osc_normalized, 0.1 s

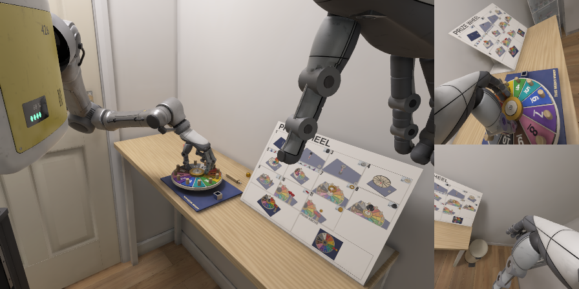R 514 -333 438, 0 0 -100, 100 0 0, 104, tips 9 -10 133, 25 112 135, 7 113 135, -11 113 131. L 448 341 69, 0 1 -100, -94 35 0, 55, tips 13 -15 134, 27 -87 136, 7 -86 135, -11 -47 60. Base. Camera 359 -525 519, 17 91 -38, 99 -16 5

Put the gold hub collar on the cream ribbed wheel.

[0.000, 0.000, 0.000, 0.000, 0.000, 0.000, -1.00, 0.000, 0.000, 0.000, 0.000, 0.000, 0.000, 0.000, 0.000, 0.000, 0.000, 0.000, 0.000, 0.000, 0.001, 0.035, 0.000, 0.000, 0.000, -0.21, 0.000, 0.000, 0.000, 0.000, 0.000, 0.000, 0.000, 0.000, 0.000, 0.000, 0.001, 0.011, 0.000, 0.000, 0.000]
